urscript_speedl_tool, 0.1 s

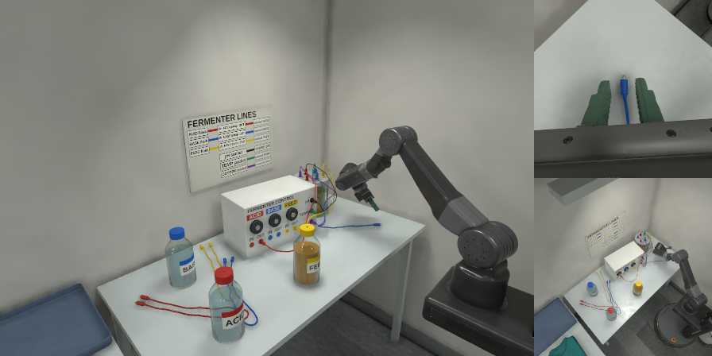R 507 672 1429, 60 80 0, 1 -1 -100, 27. Base. Camera 1537, -1 33 94, 100 3 0

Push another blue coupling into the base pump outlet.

speedl(in_tool([-0.045, -0.004, 0.069, -0.05, 0.17, 0.00]), a=5)
rq_move(192)
set_base([0.000, 0.000, 0.00])
